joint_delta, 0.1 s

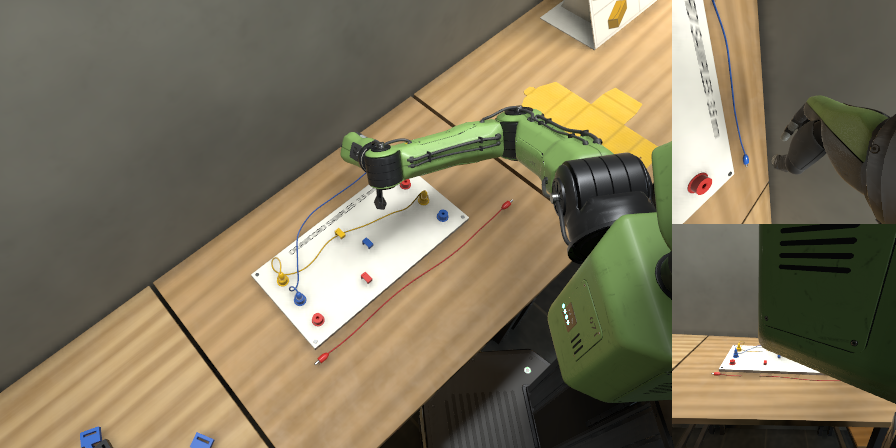R joints -7 54 114 -99 21, 365 -534 124, -42 -61 -67, 87 -48 -10, 16, tips 15 25 124, 15 68 126, 6 44 74, -10 41 65. Torso joints 717. Base. Camera 415 230 1104, 3 -51 -86, -100 4 -6

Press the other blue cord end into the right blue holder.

R501500450507559499t500500500i500500500m500500500r500500500 B500500500
